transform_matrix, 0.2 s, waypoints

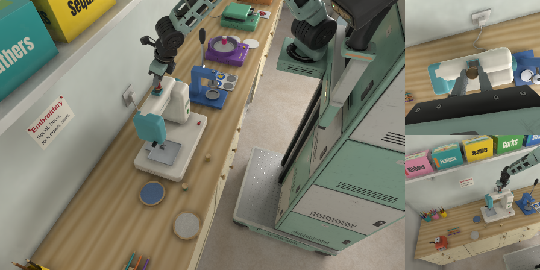R 723 202 327, 34 0 -94, 0 -100 0, 25. Camera 313 839 966, 20 -57 -80, -94 -34 0
matrix: 0.941 0.000 0.337 0.723 0.000 -1.000 0.002 0.202 0.337 -0.002 -0.941 0.327; gripper: 0.025

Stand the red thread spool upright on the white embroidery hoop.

matrix: 0.942 0.000 0.337 0.701 0.000 -1.000 0.001 0.206 0.337 -0.001 -0.942 0.333; gripper: 0.022
